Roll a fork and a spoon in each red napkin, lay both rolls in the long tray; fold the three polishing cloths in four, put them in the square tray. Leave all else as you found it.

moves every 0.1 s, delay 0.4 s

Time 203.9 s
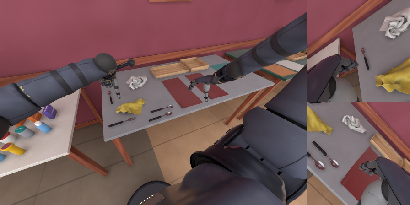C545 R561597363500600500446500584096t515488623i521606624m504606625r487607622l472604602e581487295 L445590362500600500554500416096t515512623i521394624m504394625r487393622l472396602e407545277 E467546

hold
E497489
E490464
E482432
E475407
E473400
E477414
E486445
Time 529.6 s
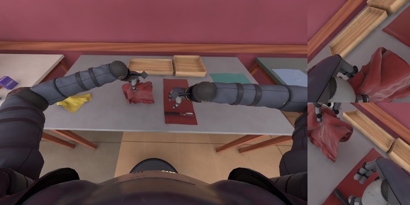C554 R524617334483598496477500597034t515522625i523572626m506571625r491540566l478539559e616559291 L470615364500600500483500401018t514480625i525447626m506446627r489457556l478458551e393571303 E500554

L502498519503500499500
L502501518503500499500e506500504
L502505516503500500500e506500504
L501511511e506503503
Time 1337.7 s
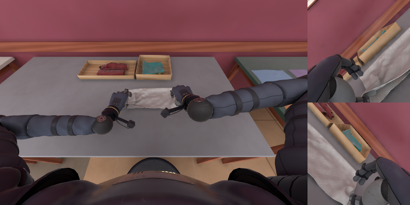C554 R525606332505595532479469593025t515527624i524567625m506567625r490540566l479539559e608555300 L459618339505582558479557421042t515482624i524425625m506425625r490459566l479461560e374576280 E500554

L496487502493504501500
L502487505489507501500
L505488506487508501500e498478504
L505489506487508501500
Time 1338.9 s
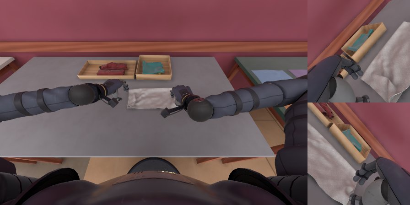C554 R525606332505595532479469593025t515527624i524567625m506567625r490540566l479539559e608555300 L456607342510596525460527413042t515482624i524425625m506425625r490459566l479461560e367557276 E500554

R500502505498502501500t500496500i500504500m500504500 L504502502499501501500t500503500i500496500m500497500
R499504511495503501500t500487500i500513500m500513500 L508504505497503502500t500512500i500488500m500488500
R498506516493504502500t500480500i500520500m500520500 L511506508495504503500t500518500i500482500m500482500
R498507519493505502500t500478500i500522500m500522500 L513507509495505503500
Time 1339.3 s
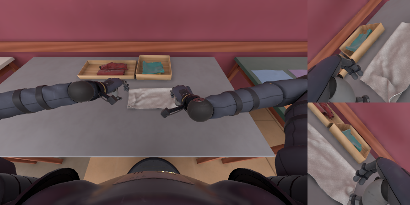C554 R525606332505595532479469593025t515527624i524567625m506567625r490540566l479539559e608555300 L456606342511597523459526413042t515482624i524425625m506425625r490459566l479461560e367556276 E500554

R498507519492505502500e495497505 L514508509495505503500
R498507519492505502500e494496505 L514507509494505503500e513494521
R498507519492505503500 L513507509494505503500e516493521
R498507519492505503500 L514507509495505503500
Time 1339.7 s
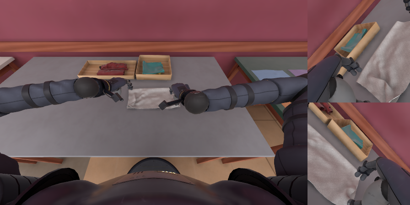C554 R525608337504597524485476596057t515511625i524583626m506584625r490540566l479539559e607555300 L460608344508598518454520413071t515496625i524410626m507410626r490459566l479461560e370555281 E500554

R498507519493505502500 L514507509495506503500
R498506518493505502500 L513507509495505503500
R499506514494504502500 L510506506496504503500
R499504509496502501500 L507504504497503502500
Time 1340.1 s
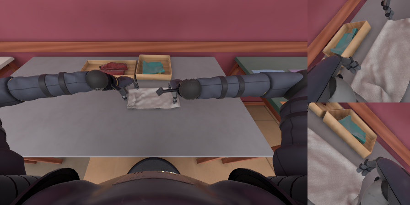C554 R524611345502599511493489599079t515500625i524594625m506594625r490540566l479539559e605554303 L466611348505600508446510416079t515500624i524406625m507406625r490459566l479461560e376553290 E500554

hold
hold
R500499500
hold
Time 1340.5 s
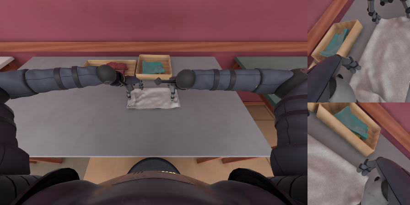C554 R523614351500600501500499600079t515500625i524594625m506594625r490540566l479539559e601555305 L471614351500600501440501420079t515500624i524406625m507406625r490459566l479461560e383552298 E500554

hold
R500500500
R500502500 L500502500
R500506500 L500505500
R500509500 L500509500
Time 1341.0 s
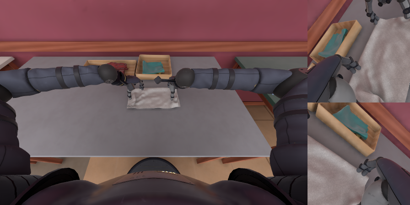C554 R523614352500600501500499600079t515500625i524594625m506594625r490540566l479539559e601555305 L471614351500600500440501420079t515500624i524406625m507406625r490459566l479461560e384552299 E500554

R500512500e498502501 L500512500
R500514499 L500513500
R500514499 L500514499
R500512500 L500512499
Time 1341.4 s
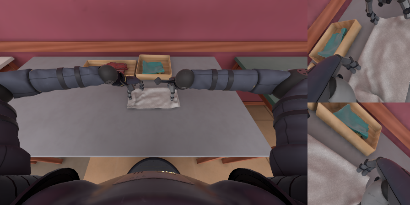C554 R523616352500600501500499600079t515500625i524594625m506594625r490540566l479539559e601555306 L471616351500600500440501420079t515500624i524406625m507406625r490459566l479461560e384552299 E500554

R500508500 L500508500
R500504500 L500504500
L500501500
hold
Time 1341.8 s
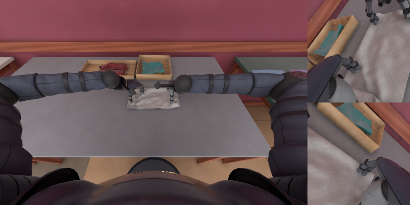C554 R523622352500600501500499600079t515500625i524594625m506594625r490540566l479539559e600558306 L471622351500600500439500420079t515500624i524406625m507406625r490459566l479461560e385556299 E500554

hold
R500501500 L500501500
hold
R500501499 L500501500
hold
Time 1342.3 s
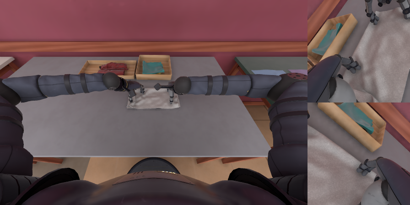C554 R523624352500600501500499600079t515500625i524594625m506594625r490540566l479539559e600559306 L471624351500600501440501420079t515500624i524406625m507406625r490459566l479461560e385557299 E500554

R500501500
Rt501500500
Rm500499501 Lt501499500
R498501502500497500500 L498501497500497500500
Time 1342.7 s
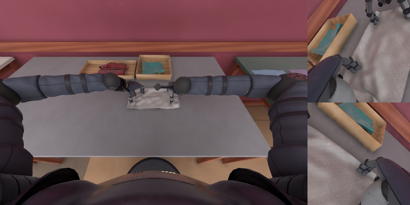C554 R523624352500600501500499600079t515500625i524594625m506594625r490540566l479539559e600559306 L472624351500600501440501420079t515501624i524406625m507406625r490459566l479461560e385557299 E500554

R496501505500494500500 L497501494500494500500
R495501506500492500500 L496501492500492500500
R493501507500490500500 L496501490500490500500m499501500
R492501508500489500500m500501500 L495501489500489500500t500501500
R492501509500489500500 L495501489500489500500e499502498
R492501508500489500500 L496501490500489500500m500501500e501501500
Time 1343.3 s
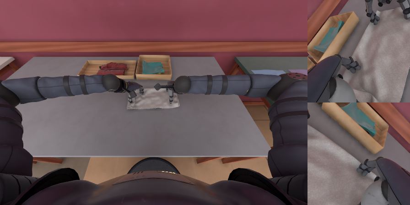C554 R522624354500600501494499600079t515500624i524594625m506593625r490540566l479539559e600559306 L471624350500600501445501417078t515499624i524406625m507406625r490459566l479461560e384558299 E500554

R492501508500489500500m500501500 L497501490500489500500
R491501508500489501500 L498501489500489500500
R491501508500489501500 L497501489500489500500
R490501508500489500500m501501500 L498501490500489500500t501501500
